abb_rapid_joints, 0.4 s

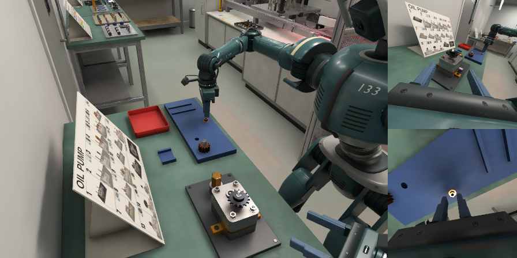R joints 83 89 -86 121 -92 88 -132, 343 -401 64, 1 -1 -100, -29 -96 1, 23. L joints 66 92 -91 123 8 32 -119, 395 220 138, 45 -88 -13, -89 -45 -1, 75. Torso joints 370. Base. Camera 725 446 631, -29 -76 -57, -93 37 -2
T_ROB_R: MoveAbsJ [83.2,88.9,-85.8,120.7,-92.4,87.8,-131.6], vmax, fine, tool0;
T_ROB_R: g_MoveTo 22.9;
T_ROB_L: MoveAbsJ [65.5,91.8,-90.9,122.6,7.7,31.7,-119.3], vmax, fine, tool0;
T_ROB_L: g_MoveTo 75.0;
Set_torso [369.8];
Set_base [0.0,0.0,0.0];

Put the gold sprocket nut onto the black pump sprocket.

T_ROB_R: MoveAbsJ [82.9,88.9,-86.0,120.7,-92.7,87.3,-131.5], vmax, fine, tool0;
Set_base [0.1,0.0,0.0];
